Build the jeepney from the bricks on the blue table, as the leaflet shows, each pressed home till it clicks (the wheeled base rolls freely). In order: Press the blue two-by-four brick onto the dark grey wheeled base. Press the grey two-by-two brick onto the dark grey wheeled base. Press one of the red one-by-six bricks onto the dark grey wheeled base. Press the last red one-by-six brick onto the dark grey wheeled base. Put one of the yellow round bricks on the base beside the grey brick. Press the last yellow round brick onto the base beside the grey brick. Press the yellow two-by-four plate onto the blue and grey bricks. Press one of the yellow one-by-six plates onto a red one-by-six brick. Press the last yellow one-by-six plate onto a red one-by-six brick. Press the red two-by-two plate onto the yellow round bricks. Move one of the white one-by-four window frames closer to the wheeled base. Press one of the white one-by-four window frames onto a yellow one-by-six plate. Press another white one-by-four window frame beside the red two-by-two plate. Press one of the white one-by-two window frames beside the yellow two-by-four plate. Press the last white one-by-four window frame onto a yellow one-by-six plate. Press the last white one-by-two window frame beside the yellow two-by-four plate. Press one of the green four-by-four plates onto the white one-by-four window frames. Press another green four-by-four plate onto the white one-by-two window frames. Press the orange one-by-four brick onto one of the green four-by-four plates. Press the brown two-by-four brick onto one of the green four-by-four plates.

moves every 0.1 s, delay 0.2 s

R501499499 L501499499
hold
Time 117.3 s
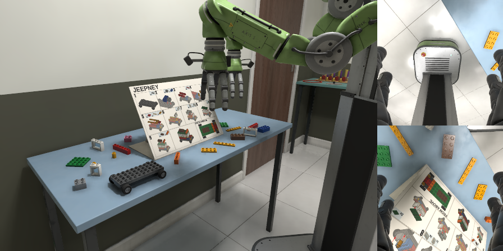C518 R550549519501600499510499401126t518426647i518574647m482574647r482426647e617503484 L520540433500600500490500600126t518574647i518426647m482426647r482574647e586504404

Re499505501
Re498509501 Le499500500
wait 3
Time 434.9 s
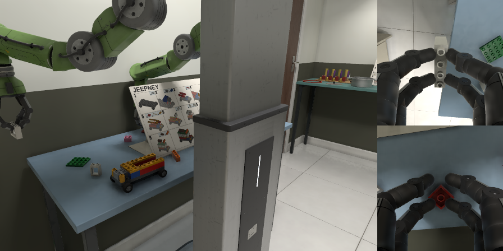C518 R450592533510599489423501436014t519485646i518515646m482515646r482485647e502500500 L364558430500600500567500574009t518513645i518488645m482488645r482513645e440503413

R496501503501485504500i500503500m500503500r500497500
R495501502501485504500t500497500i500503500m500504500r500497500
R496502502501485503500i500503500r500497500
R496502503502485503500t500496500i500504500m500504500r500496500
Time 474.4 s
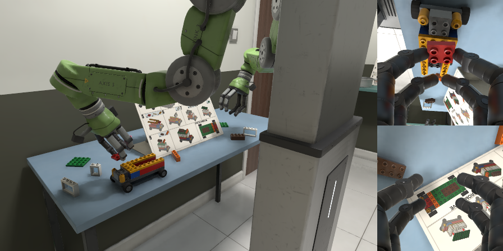C518 R549568512461590479422456455040t519472646i518528646m482528647r482472646e571505448 L451577416531590530429501571026t518522647i518479646m482491643r482510643e504516373

R521508510510487493500 L501512498
R521509510509487493500 L500507499
R521509510509487492500 L501504499
R521510509509487492500 L501502500
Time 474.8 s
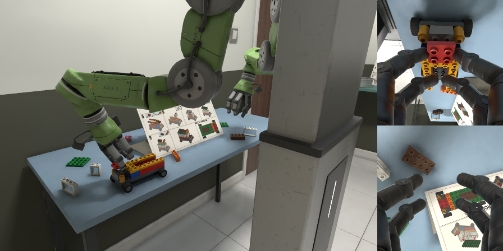C518 R559572516474595485429471436040t519472646i518528646m482528647r482472646e571508449 L451582415529592527433500574026t518522647i518479646m482491643r482510643e505517372

R521509509508486492500
R522509508507486492500
R521509509507486491500
R521511509507486491500
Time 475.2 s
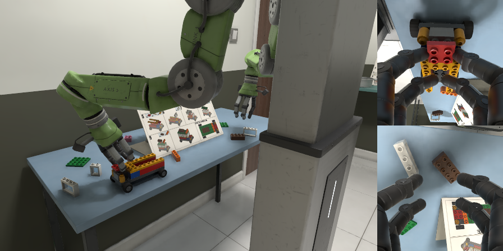C518 R568576521487599492442486420040t519472646i518528646m482528647r482472646e571510449 L451583415529592527432500574026t518522647i518479646m482491643r482510643e505517372

R520513509506487492500
R514516505504492494500
R507517502503496496500
R502514500
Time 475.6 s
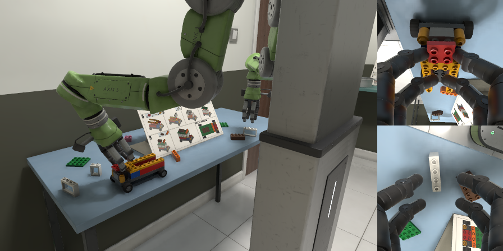C518 R576582525499600498456498410040t519472646i518528646m482528647r482472646e571512449 L451583415529592527432500574026t518522647i518479646m482491643r482510643e505517372

R500508500
R500503500
hold
hold
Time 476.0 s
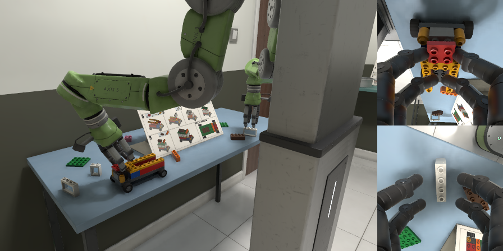C518 R577587525501600499457500410040t519472646i518528646m482528647r482472646e571513449 L451583415529592527432500574026t518522647i518479646m482491643r482510643e505517372

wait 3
R499500498
hold
R500499499
hold
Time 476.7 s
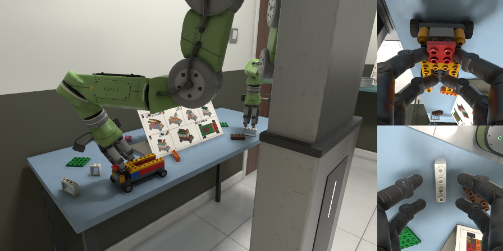C518 R576587525501600500457500410040t519472646i518528646m482528647r482472646e571513448 L451583415529592527432500574026t518522647i518479646m482491643r482510643e505517372

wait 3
L501501500
L501501500501500500500
L501502500
L501502500
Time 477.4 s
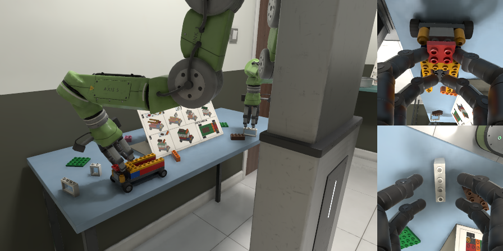C518 R576587525501600500457500410040t519472646i518528646m482528647r482472646e571513448 L452583415529592527432500574026t518522647i518479646m482491643r482510643e505517372

L501502500
L501502500
L501502500
hold
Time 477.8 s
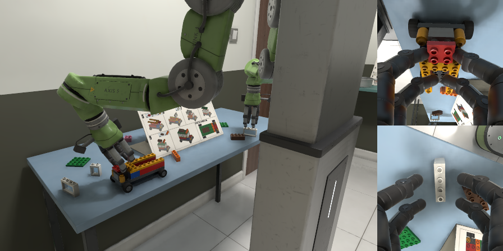C518 R576587525501600500457500410040t519472646i518528646m482528647r482472646e571513448 L452584415529591528432499574026t518522647i518479646m482491643r482510643e505517372

L501501500
hold
hold
hold
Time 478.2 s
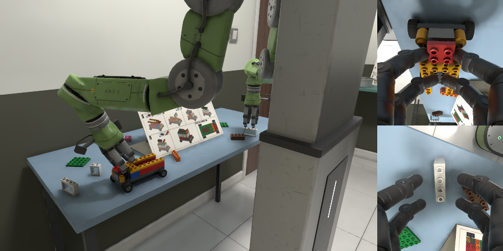C518 R576587525501600500457500410040t519472646i518528646m482528647r482472646e571513448 L452585416529591528432499574026t518522647i518479646m482491643r482510643e505517372

hold
L500500500
hold
L500501499
L501501499
L501501499
L501501499
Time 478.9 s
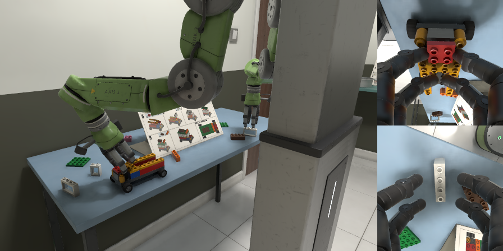C518 R576587525501600500457500410040t519472646i518528646m482528647r482472646e571513448 L452585416529591528432499574026t518522647i518479646m482491643r482510643e505517372

L500502499
hold
hold
L501502499
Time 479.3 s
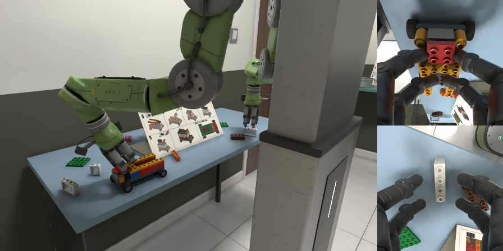C518 R576587525500600500457500410040t519472646i518528646m482528647r482472646e571513448 L452586416529592528432499574026t518522647i518479646m482491643r482510643e505517372

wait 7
L501502499
hold
L501503499
hold
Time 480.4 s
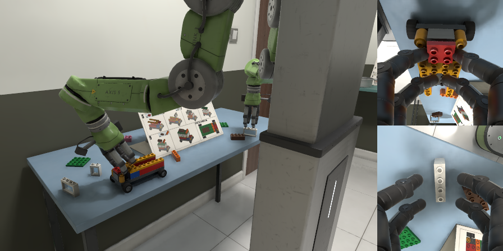C518 R576587525500600500457500410040t519472646i518528646m482528647r482472646e571513448 L452586416529592528432499574026t518522647i518479646m482491643r482510643e505517372

L501503499
L501503499
hold
hold
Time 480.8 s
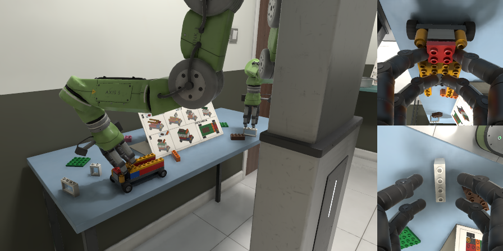C518 R577587525500600500457500410040t519472646i518528646m482528647r482472646e571513448 L452586416529592528432499574026t518521647i518479646m482491643r482510643e505517372

L501503499
Lt500490496i500513496m500501499r500499499
hold
L501502499
